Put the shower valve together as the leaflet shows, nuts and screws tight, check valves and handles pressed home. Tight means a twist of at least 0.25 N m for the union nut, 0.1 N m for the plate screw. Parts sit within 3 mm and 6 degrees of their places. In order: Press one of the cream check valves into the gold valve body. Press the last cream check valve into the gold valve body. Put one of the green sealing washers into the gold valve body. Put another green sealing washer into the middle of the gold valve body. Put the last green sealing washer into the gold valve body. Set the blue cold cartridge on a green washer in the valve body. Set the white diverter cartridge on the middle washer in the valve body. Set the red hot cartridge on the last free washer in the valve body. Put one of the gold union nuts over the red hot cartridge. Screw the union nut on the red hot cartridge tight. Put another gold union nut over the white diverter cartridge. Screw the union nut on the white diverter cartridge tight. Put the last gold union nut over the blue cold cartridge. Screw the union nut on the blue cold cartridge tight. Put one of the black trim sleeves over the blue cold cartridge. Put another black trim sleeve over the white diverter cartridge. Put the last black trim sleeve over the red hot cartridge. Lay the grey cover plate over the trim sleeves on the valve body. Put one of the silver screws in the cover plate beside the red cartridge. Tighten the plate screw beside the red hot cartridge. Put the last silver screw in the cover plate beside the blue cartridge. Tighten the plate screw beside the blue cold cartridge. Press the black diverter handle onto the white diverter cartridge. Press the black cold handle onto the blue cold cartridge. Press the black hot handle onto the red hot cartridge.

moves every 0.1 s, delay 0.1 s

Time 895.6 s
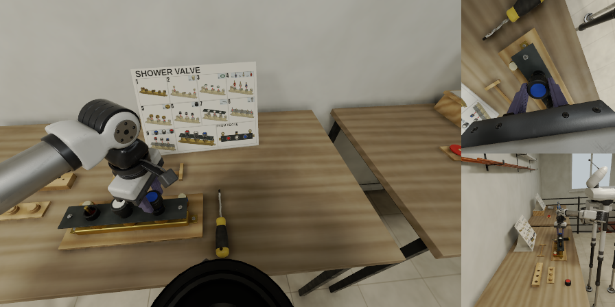C546 R454607313500600500477500403039e414548232 E494547

R499505500
R499505500
R500505500
R500505500
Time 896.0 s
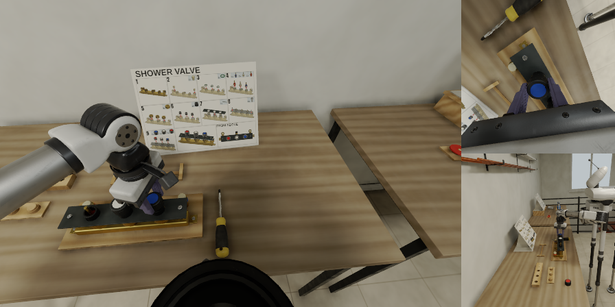C546 R454608313500600500477500403039e413549232 E494547

R500505500
R500504500
R500504500
R499506500
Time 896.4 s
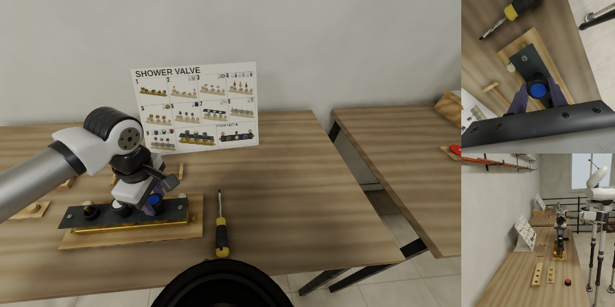C546 R455610313500600500477500403039e413550233 E494547

R499507500
R500500500
hold
hold
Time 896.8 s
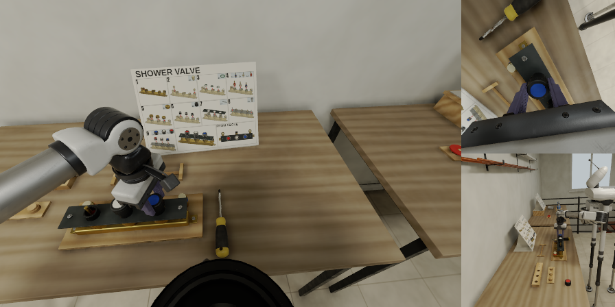C546 R454610313500600500477500403039e413550233 E494547

R499500500
hold
hold
hold
R499499500
hold
R499498500
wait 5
R500500500
hold
hold
hold
R500500500500500500514
hold
hold
hold
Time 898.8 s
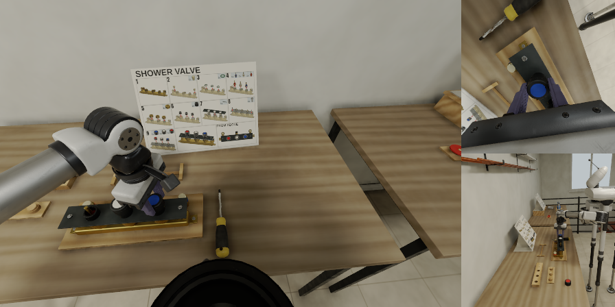C546 R455610313500600500477500403039e413550233 E494547

hold
hold
hold
hold
R500493500
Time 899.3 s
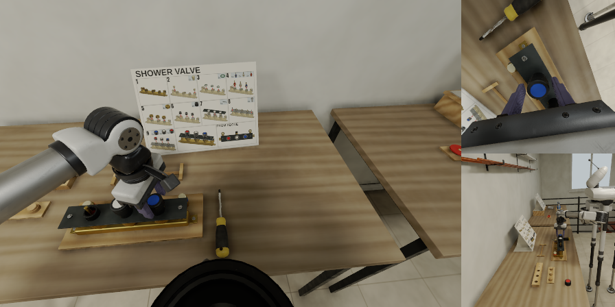C546 R455610313500600500477500403053e413550233 E494547

R499486499500500500503
R499478499
R497475499500500500506
R488475499
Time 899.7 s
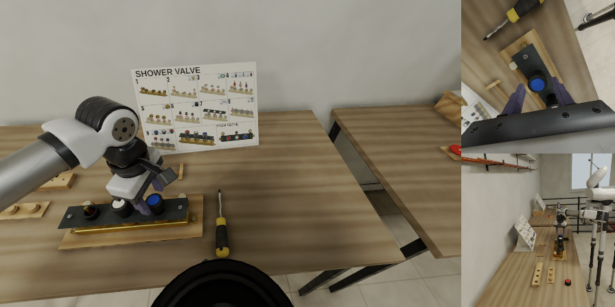C546 R454604313500600500477500403053e414548232 E494547

R476479497
R462488494
R451496492
R446502492e502512480
